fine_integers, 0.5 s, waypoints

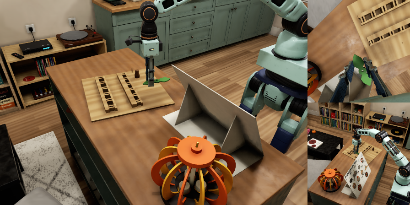R 621 -247 197, 1 4 -100, -37 -93 -4, 35. Base. Camera 1099 521 716, -44 -68 -58, -84 54 0
62145,-24725,19732,-30460,5859,-89,3547,0,0,0

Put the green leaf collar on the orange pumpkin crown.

66510,-12830,23777,-27564,14190,39,0,-1,-17,-2
